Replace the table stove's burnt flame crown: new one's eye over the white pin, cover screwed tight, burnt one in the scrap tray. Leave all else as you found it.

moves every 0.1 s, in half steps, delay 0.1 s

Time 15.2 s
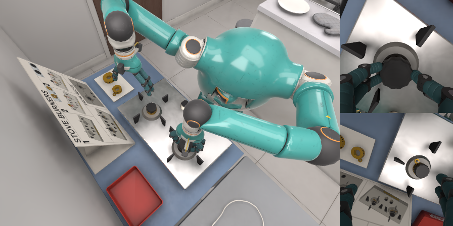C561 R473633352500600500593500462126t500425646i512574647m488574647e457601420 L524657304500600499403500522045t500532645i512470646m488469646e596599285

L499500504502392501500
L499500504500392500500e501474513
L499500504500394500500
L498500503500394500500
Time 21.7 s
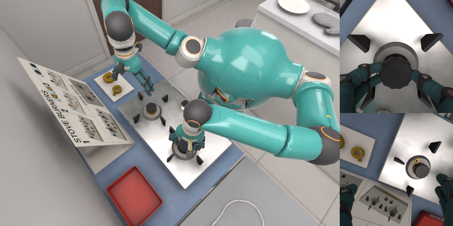C561 R473633352500600500593500462126t500425646i512574647m488574647e457601420 L524656304500600499401500514045t500531645i512470646m488469646e596599285

L499498504502392501500
L499498504500392500500
L499500504500392500500
L499500504500390500500
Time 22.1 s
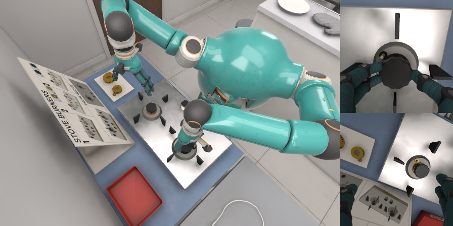C561 R473633352500600500593500462126t500425646i512574647m488574647e457601420 L524656303500600500423500437045t500531645i512470646m488469646e597594287

L498500503500390500500
L498500503500392500500
L498500503499392502500e498470521
L496500502499392502500
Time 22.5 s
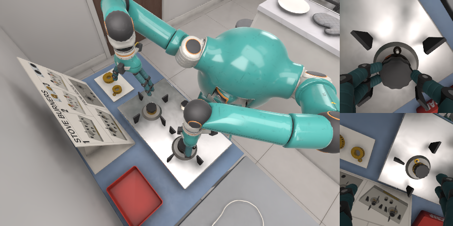C561 R473633352500600500593500462126t500425646i512574647m488574647e457601420 L524656304501600500505500400045t500532645i512470646m488469646e597589290

L496500502500400500500
L497500501500436500500
hold
hold
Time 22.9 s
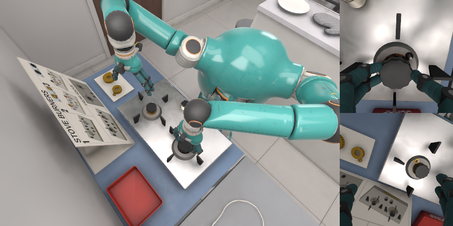C561 R473633353500600500593500462126t500425646i512574647m488574647e457601420 L524656304501600500567500426045t500532645i512470646m488469646e596584293

hold
Lt500488497i500509498m500510498
L496500499499504502500t500501500i500501500m500501500
Lt500501500i500499500m500499500
L497500501500508500500t500502500i500497500m500497500
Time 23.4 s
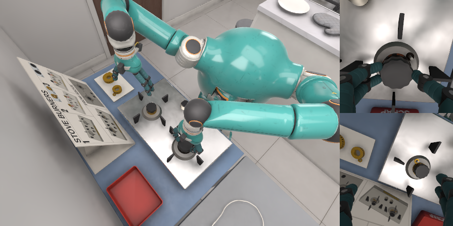C561 R473633352500600500593500462126t500425646i512574647m488574647e457601420 L524656304500600500567500426048t500534645i512470646m488469646e597584293

L497500501500530500500t500502500i500496500m500496500
L497500501500556500500t500507500i500491500m500492500
L498500499500582500500t500508500i500491500m500492500
L500500500500600500500t500508500
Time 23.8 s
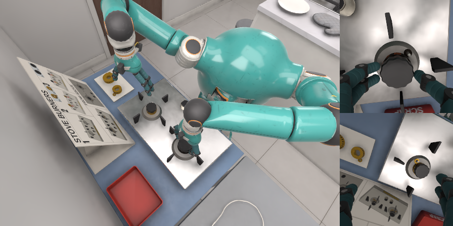C561 R473633352500600500593500462126t500425646i512574647m488574647e457601420 L524656304500600500542500409059t500539645i512463646m488463646e596586292

L500500500500608500500t500503500
L500500500500610500500
L500500500500608500500t500498500e499518490
L500500500500608500500
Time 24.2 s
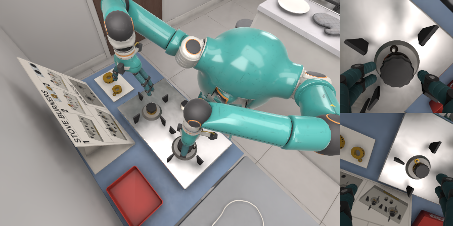C561 R473633352500600500593500462126t500425646i512574647m488574647e457601420 L524656304500600500463500407068t500544645i512459646m488459646e597591288

L500500500500610500500t500499500
L500500500500610500500
L500500500500608500500
L500502500500608500500
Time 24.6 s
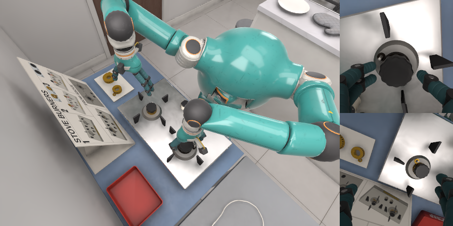C561 R473633352500600500593500462126t500425646i512574647m488574647e457601420 L524656304500600500406500465067t500543645i512459646m488459646e596596286

L500500500500610500500
L500500500500610500500e498512496
L500500500500608500500
L500500500499608502500
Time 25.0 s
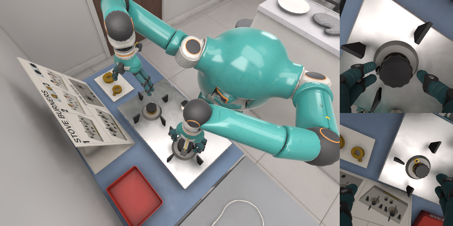C561 R473633352500600500593500462126t500425646i512574647m488574647e457601420 L524656304500600500411500546067t500543645i512459646m488459646e596601284

L500500500499608502500
L501500498500608500500
L500500500500610500500
L500502500500610500500
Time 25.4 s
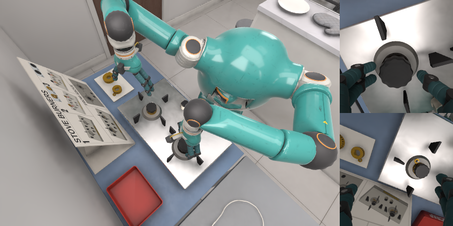C561 R473633352500600500593500462126t500425646i512574647m488574647e457601420 L524656304500600500473500596067t500543645i512459646m488459646e595604283

L500500500500610500500
L500500500500608500500
L500500500500608500500e498508499
L500500500500602500500
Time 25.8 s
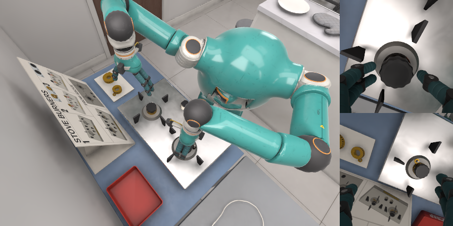C561 R473633352500600500593500462126t500425646i512574647m488574647e457601420 L524656304500600500553500585067t500543645i512459646m488459646e595608282

L500500500498564499500
hold
L500500500500502500500
hold
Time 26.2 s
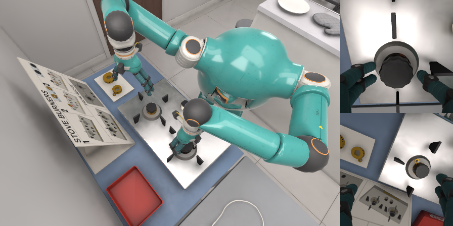C561 R473633352500600500593500462126t500425646i512574647m488574647e457601420 L524656304500600500582500558067t500543645i512459646m488459646e594609282

Rt500504500i500496500m500496500 Lt500496500i500504500m500504500
Rt500512500i500488500m500488500 L500502500500498500500t500488500i500512500m500512500
L500502500500496500500t500488500i500512500
Rt500510499i500490499m500490499 L500504500500494500500t500488500i500512500m500511500
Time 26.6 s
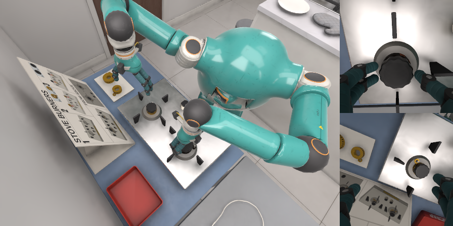C561 R473633352500600500593500462115t500433646i512566647m488566647e457601420 L524656304500600500581500559054t500536646i512465646m488465646e594610282

Rt500507499i500489499m500489499 L500502500500488500500t500497499i500501500m500501500
Rt500506500i500489500m500489500 L500502500500476500500t500490498i500505499m500505499
Rt500506500i500488500m500488500 L500502500500458500500t500483495i500510497m500511497
Rt500506500i500494500m500494500 L501502498500428500500t500482495i500512497m500513497
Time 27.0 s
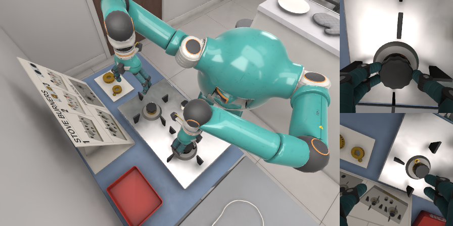C561 R473633352500600500593500462093t500442645i512553646m488553646e457601420 L524657304500600500572500570047t500533645i512469646m488468646e594609282

Rt500508500i500495500m500495500 L499502497500400500500t500479494i500515496m500516496
Rt500508500i500497500m500497500 L501500498500390500500i500515497
Rt500499500i500496500m500496500 L501500498500388500500m500516497e505480503
Rt500505501i500491500m500491500 L501500498500388500500
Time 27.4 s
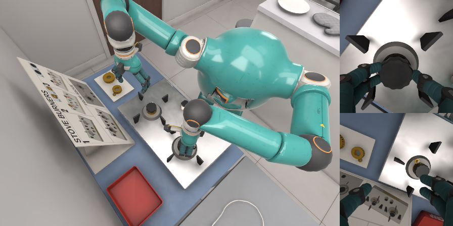C561 R473633353500600500593500462080t500450645i512547646m488547646e457601420 L524657304500600500516500599046t500532645i512470646m488469646e595608282

Rt500503500i500499500m500499500 L501500498500388500500
Rt500508500i500496500m500496500 L503500499500388500500
Rt500501499i500504500m500504500 L503500499500388500500
L502500501500388500500e506476506
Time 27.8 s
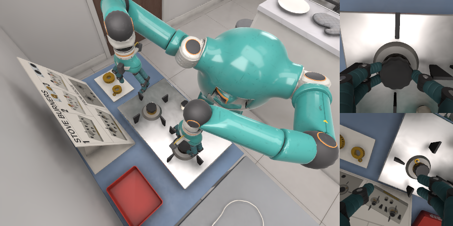C561 R473633352500600500593500462070t500455646i512542647m488542647e457601420 L524657304500600500429500570046t500532645i512470646m488469646e595604283

Rt500498500 L502500501500388500500
L503500502502388501500
L502500504502390501500
L501500503501390498500
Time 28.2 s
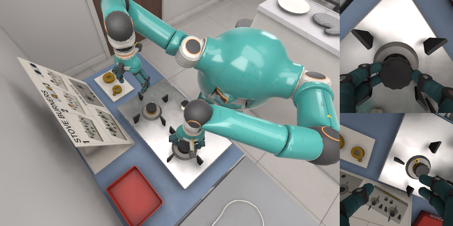C561 R473633352500600500593500462075t500453645i512545647m488545647e457601420 L524657304499600500400499492045t500532645i512470646m488469646e596599285

L499500504501388498500
L499500504500388500500e501472513
L499500504500388500500
L498500503500388500500
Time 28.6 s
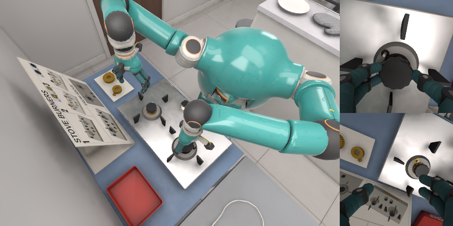C561 R473633352500600500593500462075t500453646i512545647m488545647e457601420 L524657304500600500440500420045t500532645i512470646m488469646e596594287

L498500503499390502500
L498500503499388502500
L498498503500390500500
L499498502500404500500e499472519
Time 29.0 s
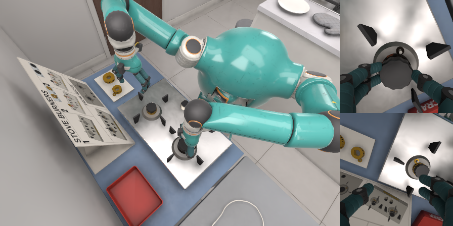C561 R473633352500600500593500462075t500453646i512545647m488545647e457601421 L524656304500600500520500402045t500532645i512470646m488469646e597589289

L499498502500424500500
L499496502500450500500
L498494499500470500500
L498490499
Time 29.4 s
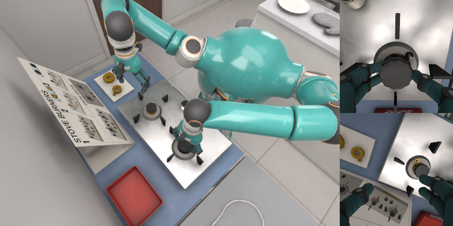C561 R473633352500600500593500462075t500453646i512545647m488545647e457601421 L524656304501600500565500424045t500532645i512470646m488469646e596585293

L497484501499496502500
L497470501
R504500498500502500500 L500458500
R518504488500514500500 L508450498
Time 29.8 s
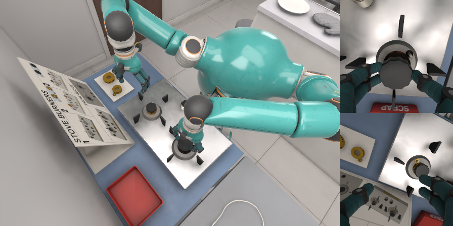C561 R473633352500600500593500462075t500453646i512545647m488545647e457601421 L524651304500600499568500427045t500532645i512470646m488469646e597583294

R534510470500528500500 L522450493501502498500
R558518445500542500500 L549460480
R579522425500556500500 L577472467500504500500
R594522414500562500500e477540337 L599486456500506500500e600498459
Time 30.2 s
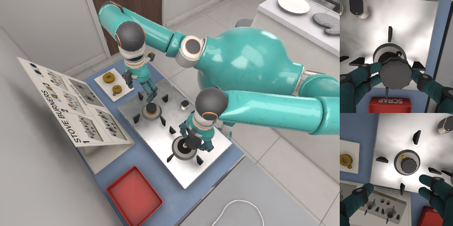C561 R483636344500600500580500440075t500453646i512545647m488545647e452604409 L531642301500600500567500426045t500532645i512470646m488469646e603579293

R599520410500564500500e502520340 L613494450e613514453
R598520412500566500500e521498358 L618498449500504500500e618516464
R595520412498566499500e538482376 L619496452500506500500e620510479
R595518412498566499500e547480383 L620498450501506498500e619514488
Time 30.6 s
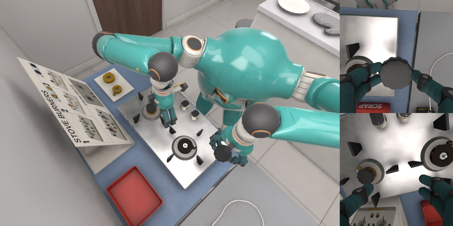C561 R504640324499600501543501410075t500453646i512545647m488545647e452609374 L556640290499600499564500423045t500532645i512470646m488469646e628580284

R591516414498564499500 L618500449501504498500e618520497
R575518428498556499500 L605500455501504498500e603522504
R555522447498544499500 L587498464e583520510
R529532471498526499500 L552496480499502497500
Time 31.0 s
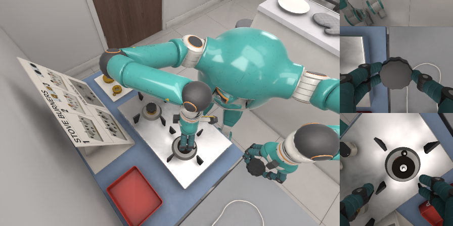C561 R522644307499600501500501400075t500453646i512545646m488545647e463606350 L581640280499600500562501421045t500532645i512470646m488469646e653584283

R507544490498510499500 L520498492
R497550498 L504500498
R496550499
R500542500
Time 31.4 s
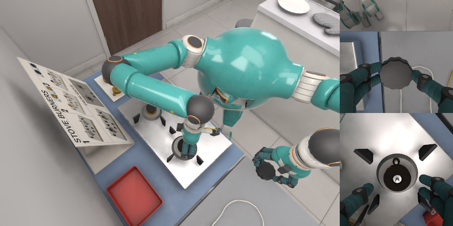C561 R524652304500600500492500400075t500453646i512545646m488545647e465610346 L585640278500600500561500421045t500532645i512470646m488469646e660586284

R502532501
R500518500
R499508502
hold
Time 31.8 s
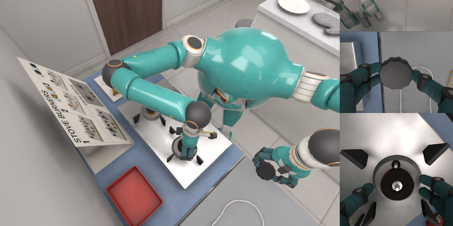C561 R524660304500600500492500400075t500453646i512545647m488545647e464613346 L586640278501600500561500421045t500532645i512470646m488469646e660586284

R500500500
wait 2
R500504500t500503500i500496500m500497500
R500510500t500512500i500488500m500488500
R500510500i500488500m500488500 Lt500481495m500517496
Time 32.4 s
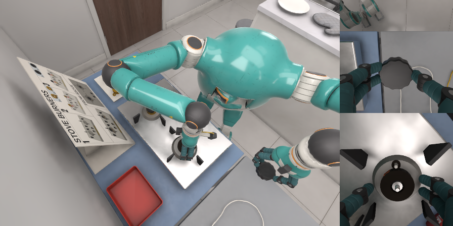C561 R524660304500600500492500400072t500455646i512544647m488544647e464614346 L586640278501600500561500421045t500532645i512470646m488469646e660586284

R501508498t500512500i500488500m500488500
Rt500502500i500498500m500498500
Rt500508498i500495499m500494499
R500494500t500516496i500489498m500488498
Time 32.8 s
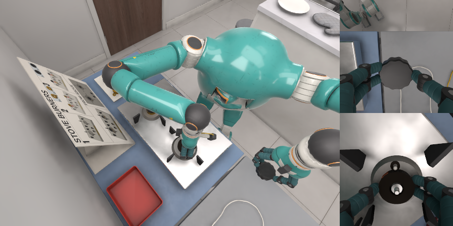C561 R524662304500600500492500400053t500464646i512534647m488534647e464614346 L586640278501600500561500421045t500532645i512470646m488469646e660586284

R500486500t500522493i500484496m500483496
R500468500t500520494
R500452500t500523494i500481496m500480496
R497442501e508466503
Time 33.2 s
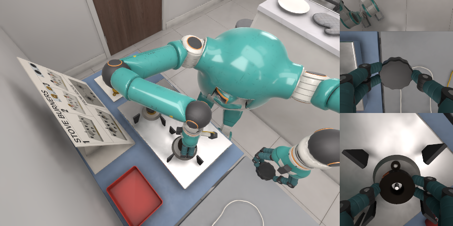C561 R524657304500600500492500400049t500467645i512533646m488533646e464613346 L585640278501600500561500421045t500532645i512470646m488469646e660586284

R493442496
R481450482500494500500
R464462464500490500500e503478507
R439478440500484500500e499484509
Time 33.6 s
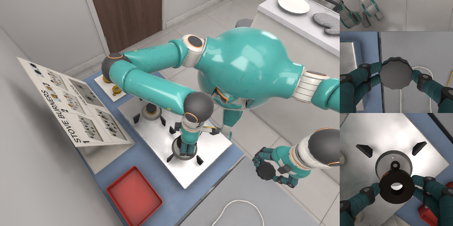C561 R521646301500600500495500400049t500467645i512532646m488533647e465607347 L586640278501600500561500421045t500532645i512470646m488469646e660585284

R419492419500480500500e501500498
R409502413500480500500e506510487
R408504412499478502500e513514477
R406504410499478502500e522512467
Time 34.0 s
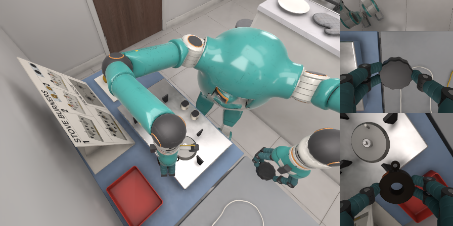C561 R503644284501600501509501400048t500467645i512532646m488533647e466606346 L585640278501600500561500421045t500532645i512470646m488469646e660585284

R407504409499480502500e533506462
R419508419499480502500e538504461
R437516436499482502500
R463536461 L500498500
